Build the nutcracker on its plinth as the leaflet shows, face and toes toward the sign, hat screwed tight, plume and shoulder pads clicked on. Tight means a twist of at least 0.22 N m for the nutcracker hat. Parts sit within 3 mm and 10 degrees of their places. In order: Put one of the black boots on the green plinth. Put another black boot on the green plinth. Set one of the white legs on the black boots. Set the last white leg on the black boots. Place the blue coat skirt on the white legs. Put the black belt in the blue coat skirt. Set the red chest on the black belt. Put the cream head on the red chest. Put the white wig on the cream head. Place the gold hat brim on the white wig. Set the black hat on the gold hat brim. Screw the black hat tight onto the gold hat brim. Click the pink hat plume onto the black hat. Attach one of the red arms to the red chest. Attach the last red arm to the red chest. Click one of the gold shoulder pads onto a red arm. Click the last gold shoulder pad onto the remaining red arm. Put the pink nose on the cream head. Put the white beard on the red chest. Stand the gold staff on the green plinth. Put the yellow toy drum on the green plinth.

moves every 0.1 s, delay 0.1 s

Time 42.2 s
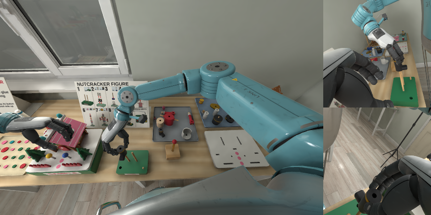C548 R460609292513596476415498447022t514529624i524565625m507566625e543549323 L410595293546584471418527450042t515482624i524425625m506425625e375568228 E484548

R500500500
hold
R500501500
R500508499
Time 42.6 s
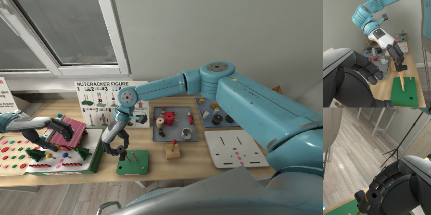C548 R460609292513596476415498447022t514529624i524565625m507566625e543549323 L410595293546584471418527450042t515482624i524425625m506425625e375568228 E484548

R500516499500501500500
R500525499501501500500
R500531500501501500500
R500534500e496518496
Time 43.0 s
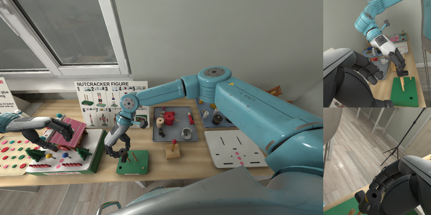C548 R460617292513596477415499448022t514528624i524565625m507566625e542553322 L410595293546584471418527450042t515482624i524425625m506425625e375568228 E484548

R501535500501501500500e496518495
R500532500e497517495
R500527500e497515495
R500521500500501500500
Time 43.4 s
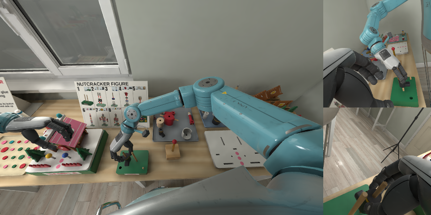C548 R460631292513597477414499449022t514528624i524565625m507566625e541561320 L410595293546584471418527450042t515482624i524425625m506425625e374568228 E484548

R500515501t502513497m499493497
R500510500
R500505500
R500502500
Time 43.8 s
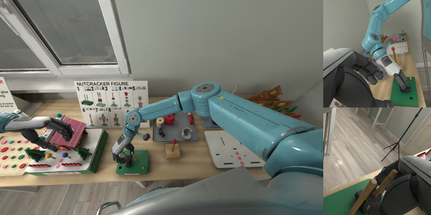C548 R460637292512597477414499449022t515528624i524565625m506565625e540565318 L410595293546584471418527450042t515482624i524425625m506425625e374568228 E484548

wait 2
Rt500506499i499497500m500497499 Lt500502500i500498500m500498500
Rt499500500i500499500m500499500
Rt500499500i500501500m500501500
Rt500499500i500502500m500502500
Rt500498500i500503500m500503500
Rt500498500i500503500m500503500
Rt500492500i500508500m500507500
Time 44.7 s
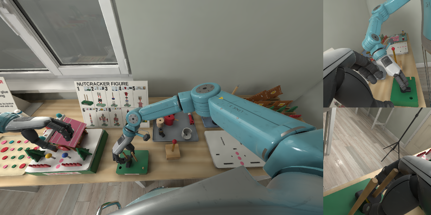C548 R460637292512597477414499449027t515526624i524568625m506568625e540565318 L410595293546584471418527450045t515483624i524423625m506423625e374568228 E484548

Rm500507500
hold
hold
hold
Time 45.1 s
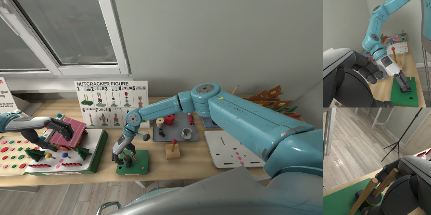C548 R460637292512597477414499449042t515518624i524575625m506576625e540565318 L410595293546584471418527450045t515483624i524423625m506423625e374568228 E484548

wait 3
R500494502500501501500
R498482505500502502500
R498470507498507504500 L510503504501502501500
R499461508495514507500e526482510 L527508511503505503500
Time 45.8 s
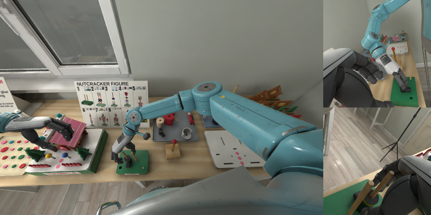C548 R460634293511597477413498451042t515518624i524575625m506576625e541564319 L410595293546584471418527450045t515483624i524423625m506423625e374568228 E484548

R507457507493518510500e540479511 L541513517505507504500
R519456502493520512500 L547514520506508505500
R529459496493521512500 L549515520507509505500
R535463493492521512500 L549515521507509505500
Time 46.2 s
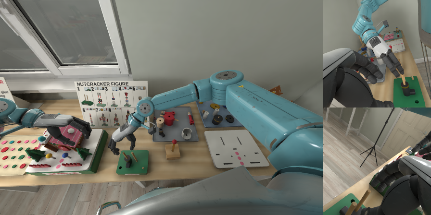C548 R462616295491595469405483474042t515518624i524575625m506576625e557555323 L424600300538588472412525459045t515483624i524423625m506423625e379573236 E484548

R535471492493519511500 L544514519506507505500
R531482491493515509500 L535511515505506504500
R526489489493511508500 L527508511505505503500
R525493491495511507500 L526508510504504502500
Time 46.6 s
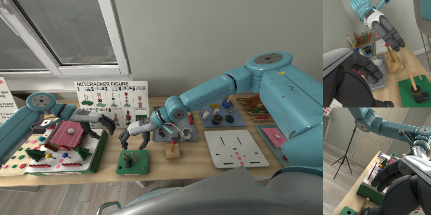C548 R475603293467588466406466503042t515518624i524575625m506576625e580544322 L443606308529593476406522472045t515483624i524423625m506423625e387578248 E484548

R528502493496513507500 L529508512504505503500
R530514494495514508500 L532510514504506503500
R530520494495514508500 L534510515505506503500e520502522
R526521495495513508500 L531510513505505503500
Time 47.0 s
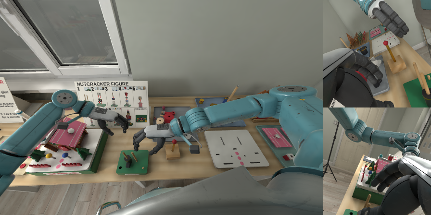C548 R485603290453582467412458520042t515518624i524575625m506576625e602563308 L453609312524595479404520480045t515483624i524423625m506423625e394581256 E484548

R521522496496512507500 L527509511504505503500
R519523496496512506500 L525508511504504503500
R518524496496512506500 L527509512504504503500
R518524496496512507500 L530510512504505503500
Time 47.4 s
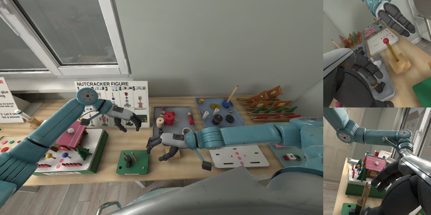C548 R496612288437573473424450542042t515518624i524575625m506576625e615574288 L467614318517597483402516489045t515483624i524423625m506423625e403581264 E484548

R519524496495512507500 L533511513505506503500
R516519496496509505500 L537513516506507504500
R508510497 L543517518506508505500
L546519519507508505500
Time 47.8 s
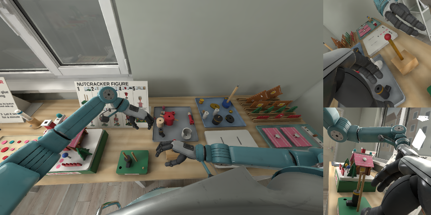C548 R504621287427565480437446556042t515518624i524575625m506576625e620581269 L481619325511599489401511499045t515483624i524423625m506423625e415581272 E484548

L547520519507508505500e548490520
L538523515506508504500e541485517
L522528508506506504500e528490510
L508524504504503502500e514496503
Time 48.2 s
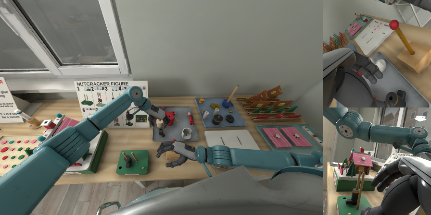C548 R504622287426565480437446556042t515518624i524575625m506576625e620581268 L498627332504600495401504511045t515483624i524423625m506423625e435576281 E484548

L501512501
L500503500501500500500
hold
L500500500
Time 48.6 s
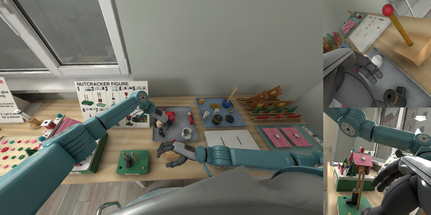C548 R504622287427565480437446557042t515518624i524575625m506576625e620581268 L501635333501600500401501515045t515483624i524423625m506423625e439575282 E484548

L499504501
L499511504e506498502
L500516504e509497501
L499515503501499500500e506499501
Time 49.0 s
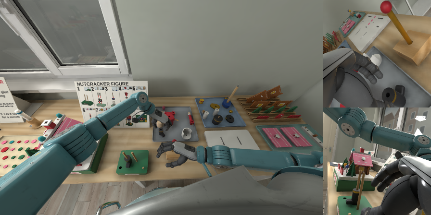C548 R504622287427565480437446556042t515518624i524575625m506576625e620581268 L501636334501600500401501515045t515483624i524423625m506423625e440575282 E484548

L500513500e504501500
L500509500e504500501
L500506500
hold
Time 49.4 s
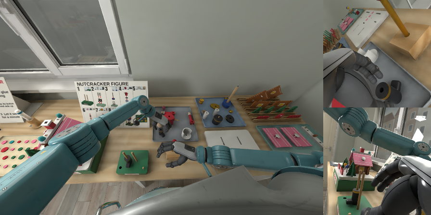C548 R504622287427565480437446556042t515518624i524575625m506576625e620581268 L501643335501600501401501515045t515483624i524423625m506423625e442575283 E484548

Lt500494500i500505500m500505500
L500501501t500489500i500511500m500511500
Lt500488500i500511500m500511500
Lt500490500i500510500m500510500
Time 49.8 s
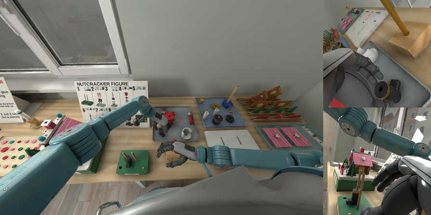C548 R504622287427565480437446556042t515518624i524575625m506576625e620581268 L501643335501600501401501514036t515479624i524428625m506428625e443575283 E484548

Lt500498500i500501500m500501500
Lt501494498i499503499m500501499
L500499500t502487496i499505498m500503498
L500496500i499507498m500505498
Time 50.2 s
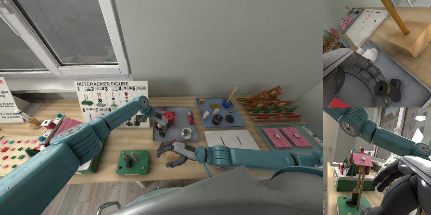C548 R504622287427565480437446556042t515518624i524575625m506576625e620581268 L501644335501600501401501514024t515473624i524433626m506434625e443575283 E484548

L500492500t501487497i499509498m500507498
L499489500i499510498
L499487500t500492498i499507498m500503499
L500487500
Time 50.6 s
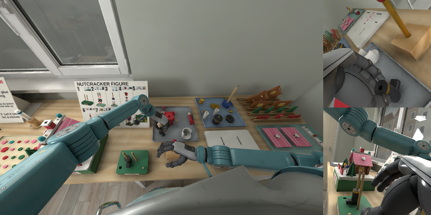C548 R504622287427565480437446556042t515518624i524575625m506576625e620581268 L501641335501600501401501514022t515471624i524434625m506436624e441574283 E484548

L501490499t501491498
Le497495502
L500499500
hold
